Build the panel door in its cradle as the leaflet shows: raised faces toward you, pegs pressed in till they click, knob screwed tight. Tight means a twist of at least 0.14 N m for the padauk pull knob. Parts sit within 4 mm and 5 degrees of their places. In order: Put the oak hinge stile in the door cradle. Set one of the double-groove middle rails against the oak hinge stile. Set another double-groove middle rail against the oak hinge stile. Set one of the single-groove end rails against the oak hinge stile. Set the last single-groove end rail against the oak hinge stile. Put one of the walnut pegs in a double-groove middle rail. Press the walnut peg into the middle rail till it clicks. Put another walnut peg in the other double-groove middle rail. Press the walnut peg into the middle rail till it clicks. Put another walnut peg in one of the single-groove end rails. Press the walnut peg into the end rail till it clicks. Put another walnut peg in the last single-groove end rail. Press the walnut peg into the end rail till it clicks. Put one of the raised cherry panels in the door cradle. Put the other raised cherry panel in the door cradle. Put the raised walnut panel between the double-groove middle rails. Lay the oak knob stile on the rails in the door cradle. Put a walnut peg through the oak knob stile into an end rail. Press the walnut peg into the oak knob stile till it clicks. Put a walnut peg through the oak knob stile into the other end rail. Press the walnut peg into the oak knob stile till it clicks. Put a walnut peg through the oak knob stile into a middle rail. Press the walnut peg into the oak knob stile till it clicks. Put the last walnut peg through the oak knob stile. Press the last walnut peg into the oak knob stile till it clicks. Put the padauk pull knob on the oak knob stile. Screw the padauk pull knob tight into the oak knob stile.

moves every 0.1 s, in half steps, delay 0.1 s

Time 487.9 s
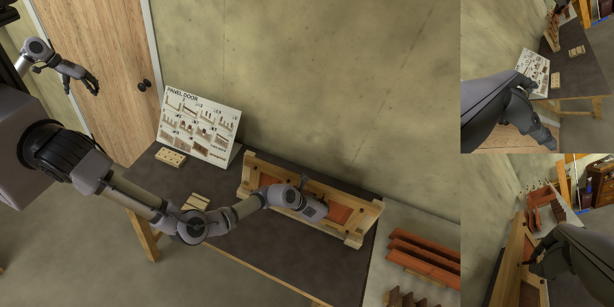C548 R592727401544562565571520433001t515534625i521556626m505545563r488543556l472540550e479684350 L349691507499600500400499493096t515512623i526395624m505394625r484394622l460398603e276687465

hold
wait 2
R500500500500498500500
R502498502500496500500
R506498504500494498500
R506498506500494498500
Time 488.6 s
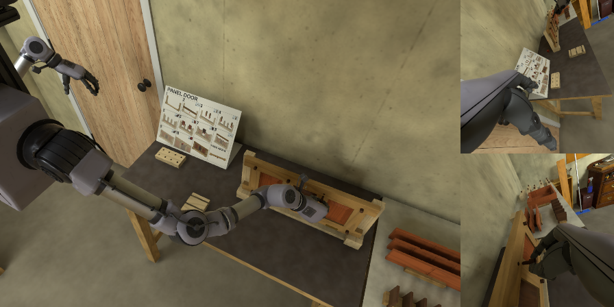C548 R591727401543562566572520434001t515534625i521556626m505545563r488543556l472540550e479684350 L349691507499600500400499493096t515512623i526395624m505394625r484394622l460398603e276687465

R504500506500496500500
R504500506
R504500506
R502500504
R502502504
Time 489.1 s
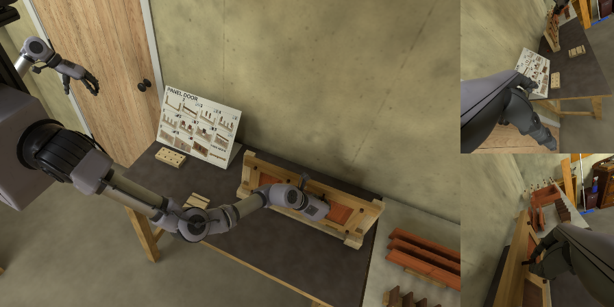C548 R593727403541561567574520436001t515534625i521556626m505545563r488543556l472540550e480683352 L349691507499600500400499493096t515512623i526395624m505394625r484394622l460398603e276687465

R502502504
R502500506
R504498506
R504500506
R504500506
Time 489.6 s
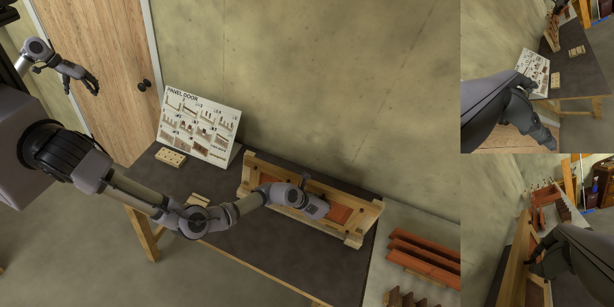C548 R593727404541562567574520436001t515534625i521556626m505545563r488543556l472540550e480684355 L349691507499600500400499493096t515512623i526395624m505394625r484394622l460398603e276687465

R500498500
hold
hold
hold
hold
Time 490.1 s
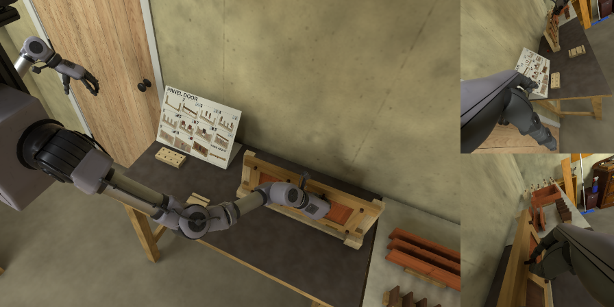C548 R593727405541562567574520436001t515534625i521556626m505545563r488543556l472540550e480684355 L349691507499600500400499493096t515512623i526395624m505394625r484394622l460398603e276687465

hold
R500500504t503514496i499489496
R502500508t504520493i499483493r500499501l500500501
R503500510500498502500t504521492i498481492
R505500510t504516495i499485494r500499500
Rt502504499i500495498r500501499l500500499
R500502504t501498501i500500499l500500499
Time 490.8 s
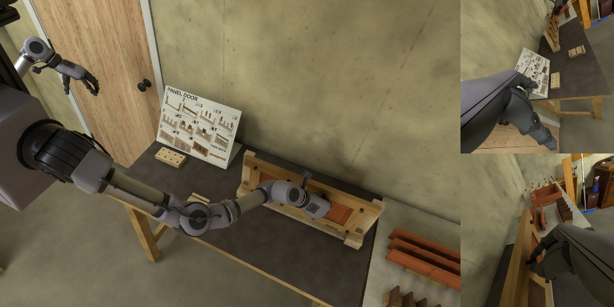C548 R594727406540562567575520437000t514536624i521557626m505545563r488543556l472540551e481683357 L349691507499600500400499493096t515512623i526395624m505394625r484394622l460398603e276687465

R498500500t501498500i500501500
R496500498t501498500
R494500492t501499500
R493500486t500497500i500502500
R491498481t500496500i500505499m500499503r500498503l500499503
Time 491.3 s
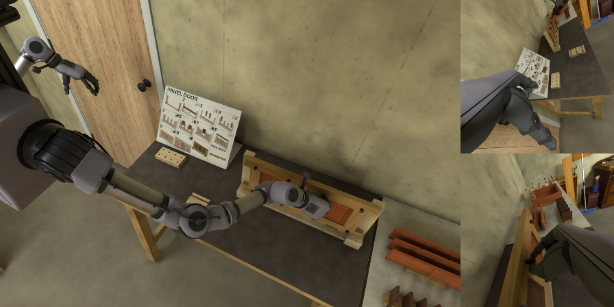C548 R593727405540562567575520437004t515533625i521559626m505545563r488544556l472540550e480684355 L349691507499600500400499493096t515512623i526395624m505394625r484394622l460398603e276687465

R491498483t500503500i499496499m500498511r501497511l501497509
R491500485500500498500t500506500i499493500
R493498488i499494500
Rt500506500i499495500r500500502
R502500500t500506500i499495499
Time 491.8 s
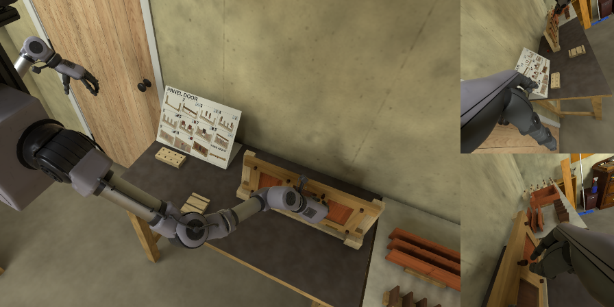C548 R591727400541562567575519436000t515536625i521554626m505543574r489540566l473537559e480683347 L349691507499600500400499493096t515512623i526395624m505394625r484394622l460398603e276687465

R506500508t500505500
R505500512t501504499i500494498
R505502512t502511496i499488496m500500498r500500498l500501498
R505500512t502517493i498482492m500500497r500500497l500500497
R505500512t502519492i498481491m500500497r500500497
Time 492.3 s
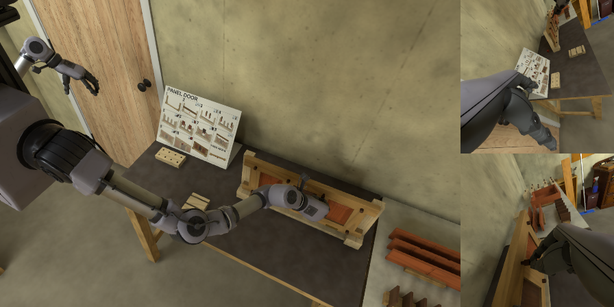C548 R592727403541562567575520437000t514541624i521550625m505543573r489540565l473538558e480683351 L349691507499600500400499493096t515512623i526395624m505394625r484394622l460398603e276687465

R507498516m500500497r500500497l500500498
R507500518502500500500m500500497r500500497l500500498
R507500522m500500497r500500497l500500498
R507498524t505516494m500500497r500500497l500500498
R506498526t505514494i499484492m500500497r500501497l500501498
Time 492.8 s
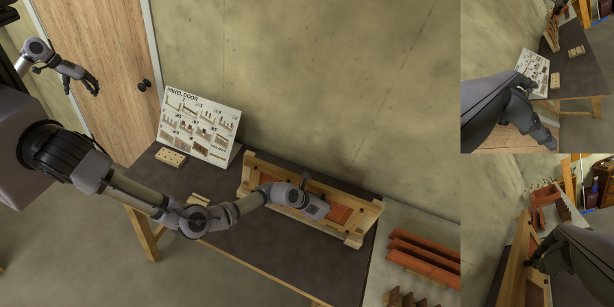C548 R594727404541562567574520436000t512544623i520548625m505543568r489540560l473537555e480684355 L349691506499600500400499493096t515512623i526395624m505394625r484394622l460398603e277687465

Rm500500497l500501498
R503498522t504509497i499490496m500501498r500501498
Rt504505499i500494498m500501500r500501500l500501500
Rm500501502r500500501
Rm500500503r500500503l500500502
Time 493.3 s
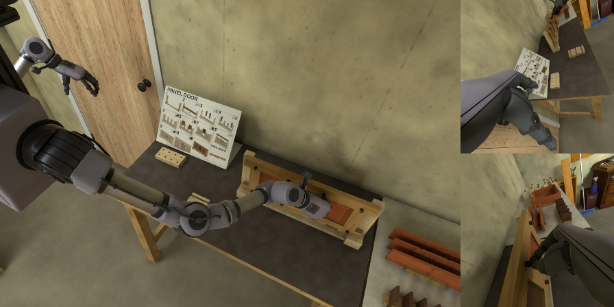C548 R594727405541562567574520436000t512542624i521548625m505544566r488542558l473539553e481683357 L349692506499600500400499493096t515512623i526395624m505394625r484394622l460398603e276687465

R499498518
R495498510r500499502
R492492500498498498500t504502499i500498499m500500502r500499502l500500502
R489486489492496496500t503502500i500499500m500500505r500499504l500499503
R489472485483492491500t502497500i501505500m500500506r500499505l500499504
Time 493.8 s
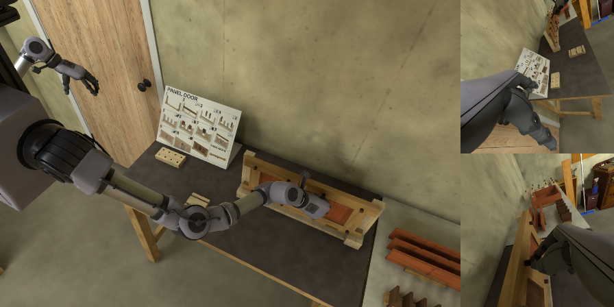C548 R593726405541562566575518436000t513541624i521549625m505544569r489541561l473538555e480683354 L349691507499600500400499493096t515512623i526395624m505394625r484394622l460398603e276687465

R491458487473488486500t502495500i501510501l500499504
R494442498465486482500t501491500i501516502m500500502l500500502
R498434506459482478500t500491500i501512500
R499434510457482477500i501507499
R497436512457482477500t500497500
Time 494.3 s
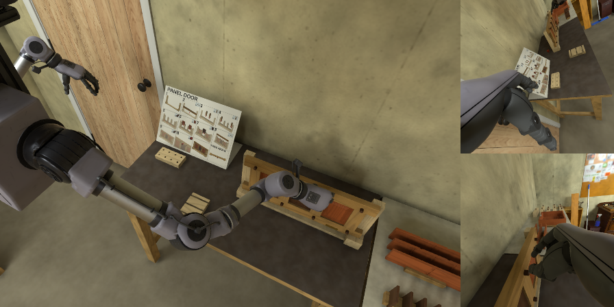C548 R591712402545574550583487446007t515531625i522563626m505544574r489540566l473538559e481680345 L349691507499600500400499493096t515512623i526395624m505394625r484394622l460398603e276687465

R495444516457482477500
R495450520455482475500
R495458522457482475500
R495464524457482477500
R495470522455480477500
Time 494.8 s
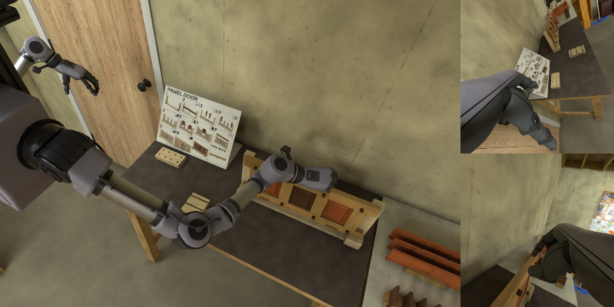C548 R590698407556579523583448477009t515529625i522563625m505544574r489540566l473538559e482679346 L349691507499600500400499493096t515512623i526395624m505394625r484394622l460398603e276687465

R493474520453480475500
R493478516455482475500
R493478514455482475500
R495478514453480475500
R495480514453480475500
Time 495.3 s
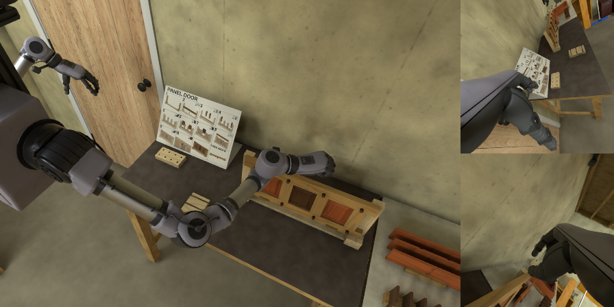C548 R589691410570572503571431515009t515529625i522563625m505544574r489540566l473538559e481680346 L349691507499600500400499493096t515512623i526395624m505394625r484394622l460398603e276687465

R493482516455480475500
R493482516453480475500
R493484518453480475500
R495486520455480475500
R495488522453480475500
